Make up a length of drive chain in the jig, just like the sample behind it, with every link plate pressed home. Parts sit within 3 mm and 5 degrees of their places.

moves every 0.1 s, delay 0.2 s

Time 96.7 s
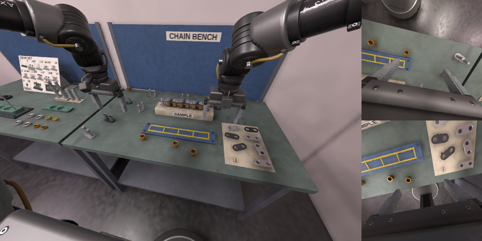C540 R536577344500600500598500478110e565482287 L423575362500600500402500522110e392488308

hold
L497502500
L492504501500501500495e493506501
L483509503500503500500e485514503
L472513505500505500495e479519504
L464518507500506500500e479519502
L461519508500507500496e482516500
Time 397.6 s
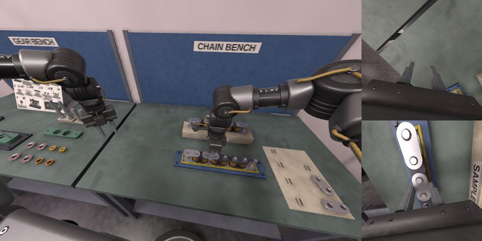C540 R532621333500600492517508598036e583528312 L418598347500600500586500551039e370514311

R500498499
R500497499
R500496499
hold
hold
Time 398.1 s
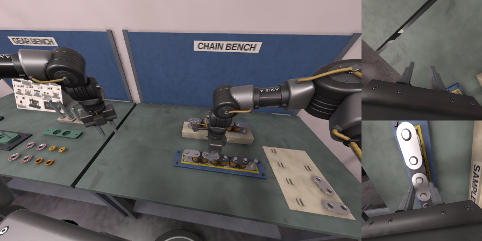C541 R532621332500600492517508598036e583528311 L418597346500600500586500551039e370514310

hold
R500497499
R500499499
R500500499
R500501499
hold
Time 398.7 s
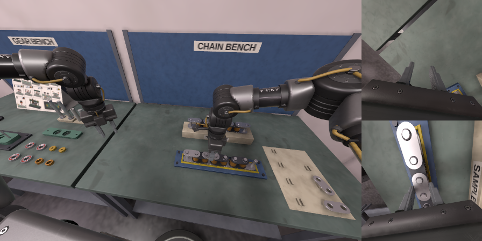C540 R532621332500600492517508598036e583528312 L418597347500600500586500550039e370514311

hold
R500501499499500500514
R500501499499500500510
hold
hold
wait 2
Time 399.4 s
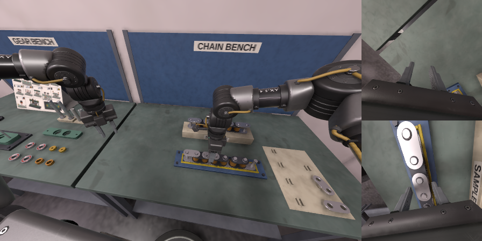C540 R532622332500600491517509598046e583528312 L418598347500600500586500551039e370514311

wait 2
R501497500
R501492500
R504484499
R508479497
R519479494e518482489
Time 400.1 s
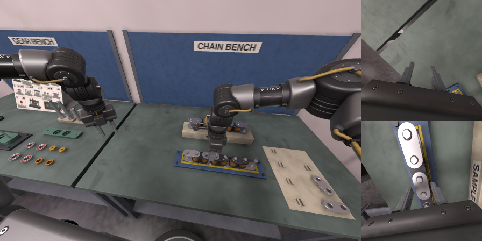C541 R533618332500600491517509598046e583526311 L418598347500600500586500551039e370514311

R530482490e528483486
R539486487e536487483
R543489485e540491481
R544494484501500500500e541494479
R544498484502500500500e541497477
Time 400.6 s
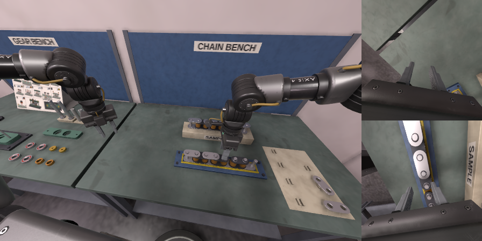C540 R550610326499600492517508598046e598519304 L418598347500600500586500550039e370514311

R545500484502500500500
R545501484502500500500
R546502483502499499500
R546502483503499499500
R545502482
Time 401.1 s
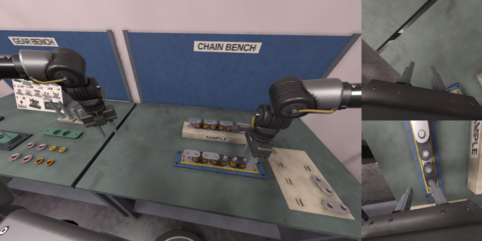C540 R570610318500600495516505599046e619519290 L418598347500600500586500550039e370514311

R545503482502500500500e535504463
R544504482502500500500e532505462
R544505481502500500500e531508461
R543506480
R544507480
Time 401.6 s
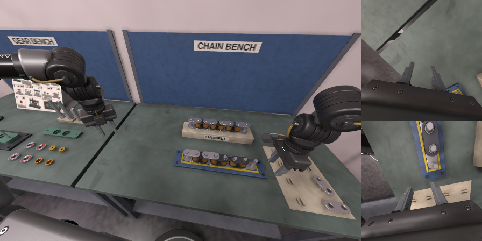C540 R595612308499600500516500599046e636522271 L418597347500600500586500550039e370514311

R544508479500500499500
R543508478
R543508477
R542508477e517514459
R541508478e514514460
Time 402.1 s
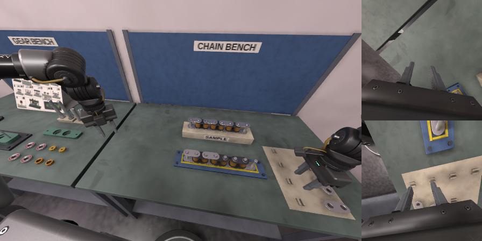C540 R615615298500600500516500599046e649530250 L418597347500600500586500551039e370514311

R541509478e511515462
R540513479e509518466
R539515482e508518469
R536518485e505516476
R529519490
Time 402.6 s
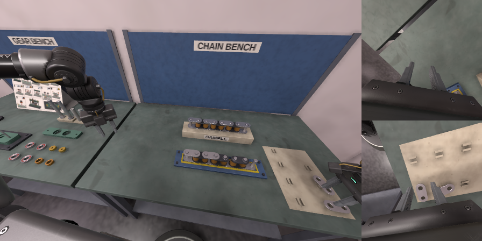C540 R637622286500600500516500599046e654539232 L418598347500600500586500550039e370514311

R518517495
R509514498
R503510500
R500507500
hold
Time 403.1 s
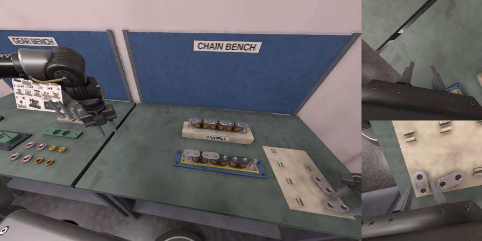C540 R644629284500600500516500599046e655543228 L418597347500600500586500551039e370513311

hold
hold
R500500500
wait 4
R500501499
R500503499
R500506499
R500508500
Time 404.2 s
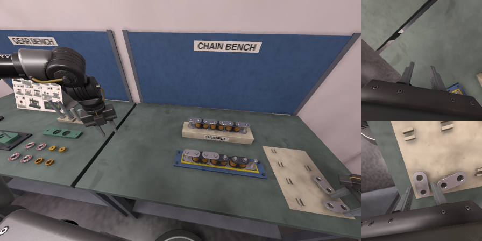C540 R644630284500600500516500599046e655543228 L418597347500600500586500550039e370514311

R500509500
R501507500
R500505500
R500503499
R500502499
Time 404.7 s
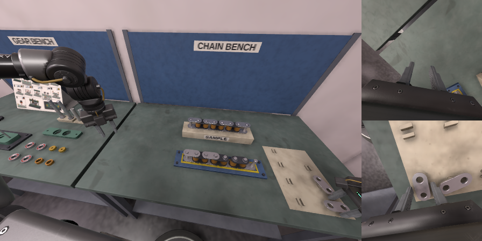C540 R644634284500600500516500599046e655544228 L418597347500600500586500550039e370514311

hold
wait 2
R500500500500500500460
R500500500500500500460
R500500500500500500460
R500499500500500500464
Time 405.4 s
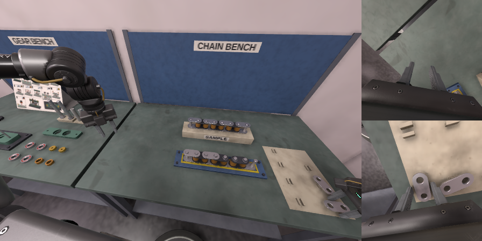C540 R644635283500600500516500599041e655544228 L418597347500600500586500551039e370514311

hold
hold
R499500500
hold
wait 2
R500496500
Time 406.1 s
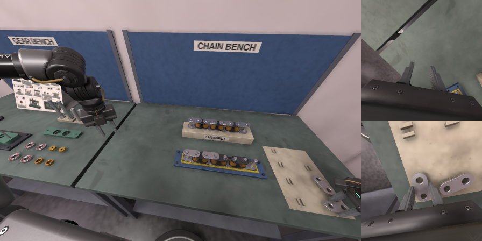C540 R644635284500600500516500599036e655544228 L418597347500600500586500551039e370514311

R500492500
R495487502
R489484506
R478481511
R469480516
R463480518e494480528
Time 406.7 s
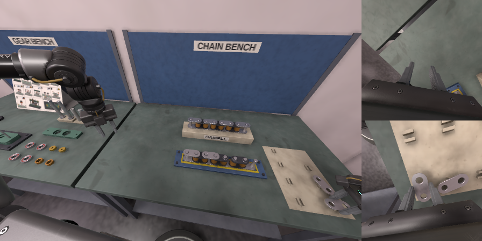C540 R640628286500600500516500599036e654542231 L418597347500600500586500550039e370514311

R461479518e492478530
R460479518500499501500e490479531
R460480520e488481533
R460484521e486481536
R460487523
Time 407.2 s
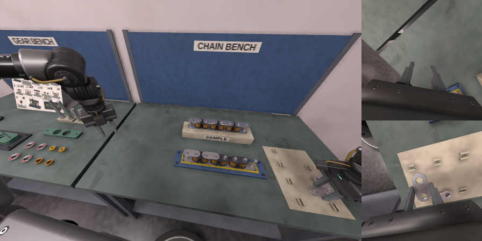C540 R623619294500600500515500599036e650532246 L418597347500600500586500551039e370514311

R459489524
R458490525
R459491524
R459490524e473486537
R460490524e471486535
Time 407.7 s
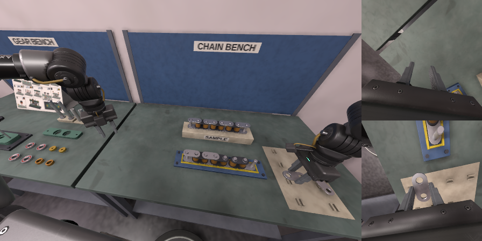C541 R602614307500600500515500599036e640525266 L418598346500600500586500551039e370514311

R460490524e470487534
R459492522e470491533
R458496521e468494532
R456499519e466496532
R456501517e465498530
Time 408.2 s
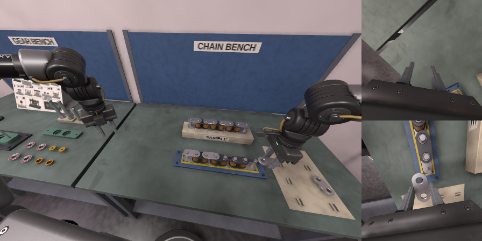C540 R579609320500600500515500599036e625519284 L418598347500600500586500551039e370514311

R457502516e466500528
R459503514e467502525
R466505510e472503520
R474508506e479505515
R484509503
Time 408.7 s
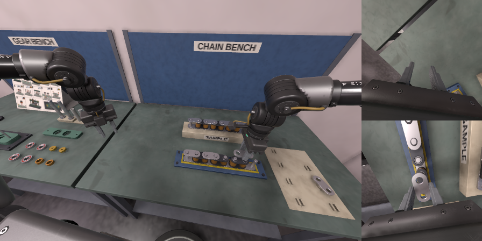C541 R560610327500600500515500599036e608519298 L418598347500600500586500551039e370514311

R492510501
R498510500
R500510500
R500507499
R500505499
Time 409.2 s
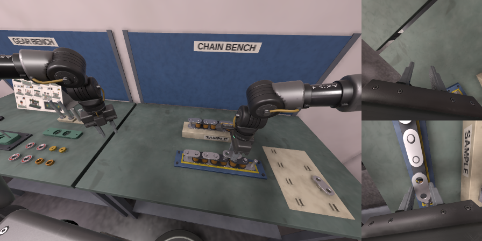C540 R554615329500600500515500599036e604523302 L418598347500600500586500550039e370514311

hold
hold
hold
hold
hold
hold
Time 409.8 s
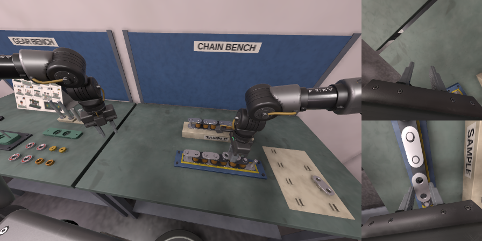C540 R554617329500600500515500599036e604524302 L418598347500600500586500551039e370514311

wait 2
R500500500
R500501500500501500500
R500502500
R501503500
R501503500
R500503500
hold
R500501500
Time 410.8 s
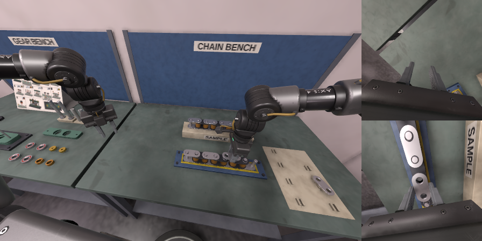C541 R554619329500600500516500599036e604525302 L418598347500600500586500550039e370514311

hold
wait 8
R500500500
R500502500
R500503500
R500503500
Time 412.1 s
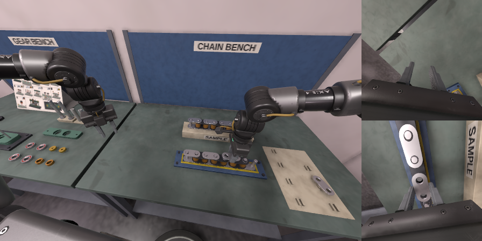C540 R554619329500600500516500599036e604526303 L418598347500600500586500550039e370514311

R500502500
R500503500
R500503500
R501504500
R501503500
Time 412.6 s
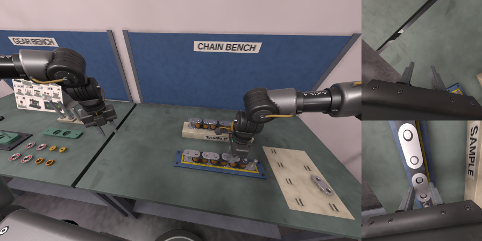C540 R554621329500600500516500599036e604527303 L418598347500600500586500550039e370514311

R500503499
R500503499
R500503499
R500504500
R501505500
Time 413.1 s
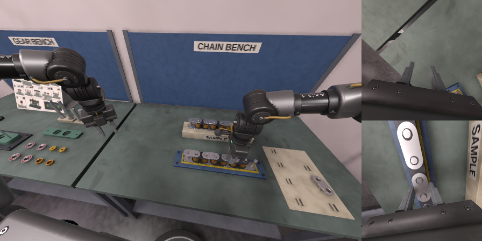C540 R554622329500600500516500599036e604528304 L418598347500600500586500550039e370514311

R501506499
R501507500
hold
hold
R501506500
hold
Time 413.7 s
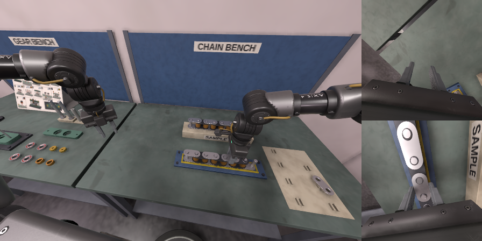C540 R554622329500600500516500599036e604528304 L418598347500600500586500551039e371514311

R501504500
R501502500
R501500500
R501499500
R501497500
R501496500
R501495500
hold
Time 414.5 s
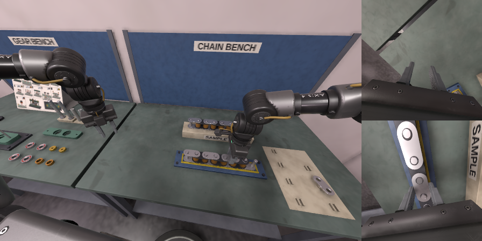C541 R554622329500600500516500599036e604528303 L418598346500600500586500551039e370514311

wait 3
R500496499
R500498499
R500499499
R501500499
hold
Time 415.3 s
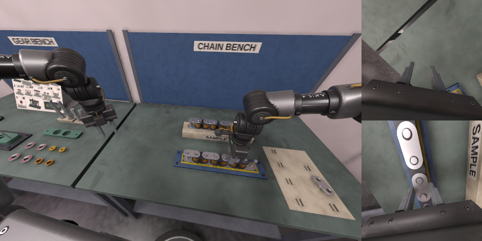C541 R554622329500600500516500599036e604528303 L418598347500600500586500550039e370514311

hold
R501501499500500500514
R501501499500500500510
hold
hold
hold
